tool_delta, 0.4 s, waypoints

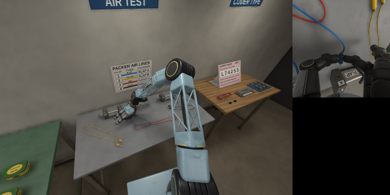R -196 862 683, -43 89 -14, -74 -44 -51, 7, tips 0 -16 158, 30 96 176, 0 14 159, -30 95 176. Base. Camera 914, 0 65 76, 100 0 0

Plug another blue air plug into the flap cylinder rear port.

R444502514489495516493t500508496i500500500m500489494r500500500
